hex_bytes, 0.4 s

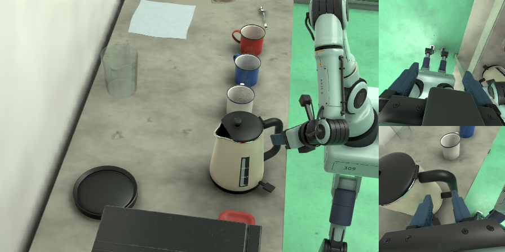R 281 1239 1204, -39 70 59, 86 6 50, 40. L 564 1038 986, 0 100 0, -99 0 14, 94. Camera 1407, 1 71 71, 100 -2 0

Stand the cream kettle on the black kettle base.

77785289E771ACC9B658C800800800800800800000
